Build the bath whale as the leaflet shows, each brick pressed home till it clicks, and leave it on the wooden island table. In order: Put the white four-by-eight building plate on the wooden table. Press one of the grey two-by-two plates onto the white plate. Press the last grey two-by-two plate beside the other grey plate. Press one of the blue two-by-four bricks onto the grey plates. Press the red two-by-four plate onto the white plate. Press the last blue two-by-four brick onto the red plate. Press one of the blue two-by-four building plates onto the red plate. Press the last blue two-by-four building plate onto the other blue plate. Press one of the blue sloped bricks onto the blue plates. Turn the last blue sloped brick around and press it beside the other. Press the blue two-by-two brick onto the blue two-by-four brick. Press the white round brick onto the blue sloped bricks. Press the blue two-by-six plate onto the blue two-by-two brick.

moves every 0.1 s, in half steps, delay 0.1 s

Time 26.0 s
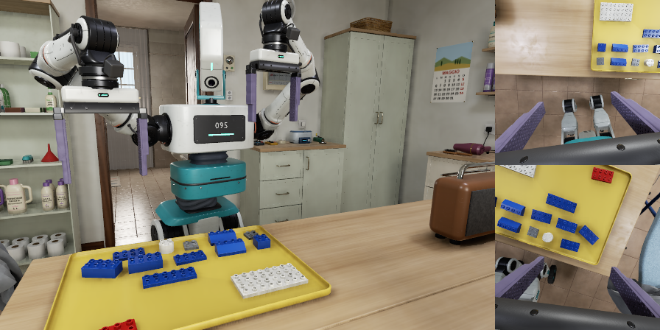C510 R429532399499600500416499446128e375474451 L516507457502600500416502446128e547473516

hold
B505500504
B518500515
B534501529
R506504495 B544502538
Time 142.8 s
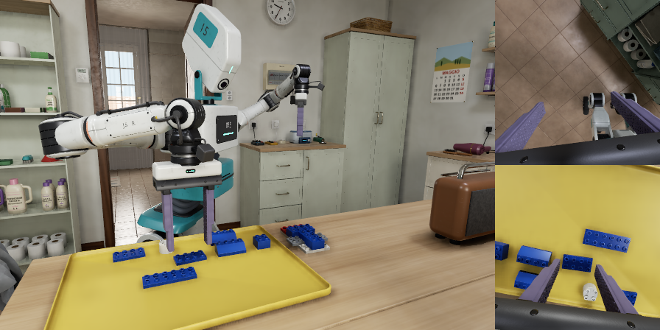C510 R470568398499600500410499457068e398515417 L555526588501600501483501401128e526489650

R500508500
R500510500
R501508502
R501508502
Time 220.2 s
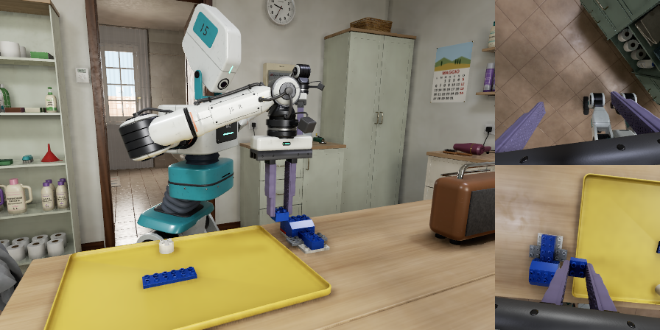C510 R520556414499600501406499466031e449513406 L555526588501600501483501401128e526489650

R571506497
R563514496
R540526497
R518536500
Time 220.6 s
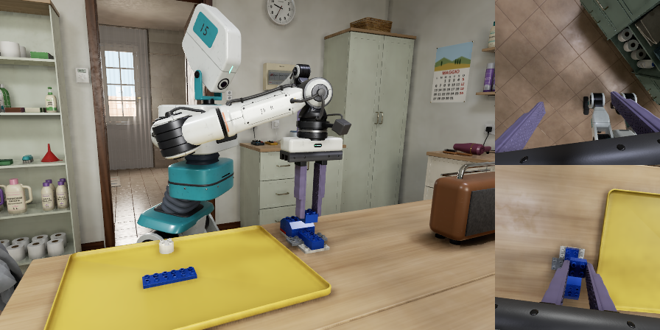C510 R536557414499600501406499466031e463512410 L555526588501600501483501401128e526489650

R507534499
R502526499
R502512499e496500498
hold
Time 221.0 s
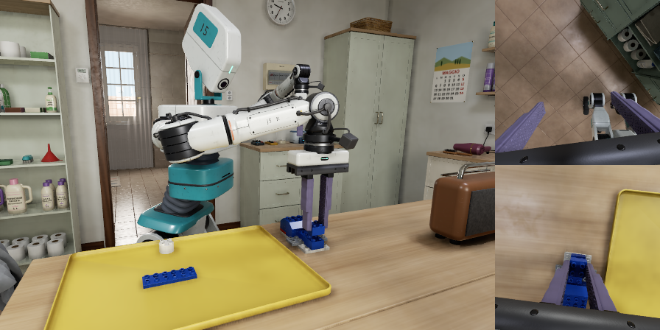C510 R538564413499600500406499466031e464515410 L555526588501600501483501401128e526489650

hold
hold
R500500500
hold
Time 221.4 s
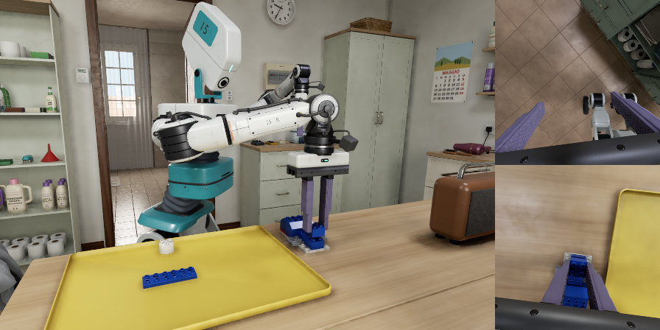C510 R538565413500600500406500466031e464514410 L555526588501600501483501401128e526488650

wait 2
R500502500500498500500
R500504500
R500504500
hold
R500502500
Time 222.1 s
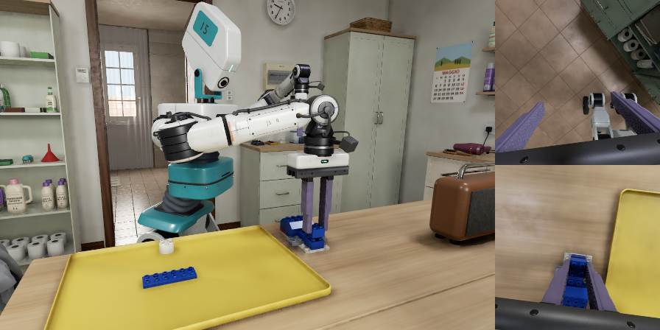C510 R538565413500600500406500465031e464515410 L555526588501600501483501401128e526488650

R500504500
R498504501
hold
hold
